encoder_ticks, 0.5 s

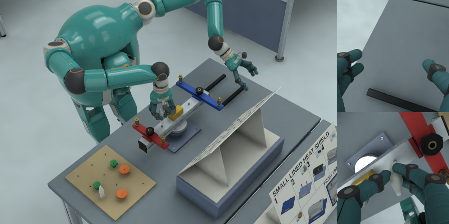R joints 116 45 -87 88 -71 84 3, 487 -56 183, 1 0 -100, -46 -89 -1, 4, tips 0 -10 145, 12 7 145, -12 14 147. L joints 67 92 -69 119 -143 59 -3, 541 429 100, 70 26 -67, 35 -94 -1, 90, tips 0 54 146, 12 -53 147, -12 -53 146. Torso joints 470. Base. Camera 1474 -882 1560, -52 45 -73, 68 74 -3
3365,2563,1054,3054,1245,3005,2079,4,0,-10,145,12,7,145,-12,14,147,2813,3098,1261,3398,425,2717,2009,90,0,54,146,12,-53,147,-12,-53,146,470,0,0,2048

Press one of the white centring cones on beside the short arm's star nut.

3351,2532,1048,2999,1268,3039,2048,0,0,15,130,12,-8,137,-12,-12,134,2813,3098,1261,3398,425,2717,2009,90,0,54,146,12,-53,147,-12,-53,147,470,0,0,2048
